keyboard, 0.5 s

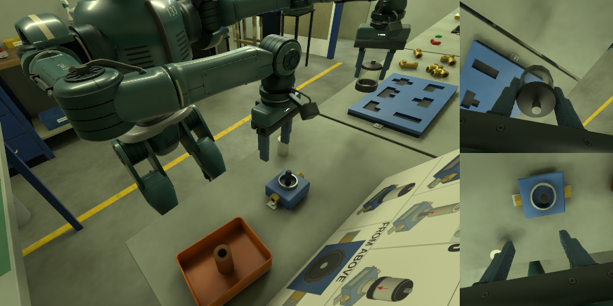R 70 354 423, -1 100 -1, -70 -1 -71, 70. L 362 293 635, -1 100 0, -87 0 49, 51. Base. Camera 455, -7 65 76, 99 10 0

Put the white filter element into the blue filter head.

R> d38 f5 w69 L> x10
